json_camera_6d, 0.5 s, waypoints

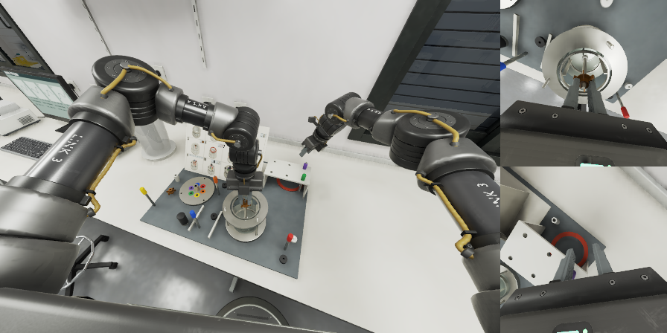R 260 -66 785, -19 45 88, 84 -39 38, 34. L -17 121 588, -1 79 62, 100 4 -3, 17. Base. Camera 681, 0 -70 -72
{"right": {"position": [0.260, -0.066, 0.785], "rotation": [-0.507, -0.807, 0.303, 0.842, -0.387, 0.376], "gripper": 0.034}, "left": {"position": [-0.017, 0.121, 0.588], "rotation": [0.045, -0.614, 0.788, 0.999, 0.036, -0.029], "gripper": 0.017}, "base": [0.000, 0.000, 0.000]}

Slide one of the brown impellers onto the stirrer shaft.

{"right": {"position": [0.261, -0.066, 0.786], "rotation": [-0.507, -0.807, 0.303, 0.842, -0.387, 0.376], "gripper": 0.034}, "left": {"position": [-0.017, 0.166, 0.637], "rotation": [0.046, -0.613, 0.789, 0.999, 0.032, -0.033], "gripper": 0.000}, "base": [0.000, 0.000, 0.000]}
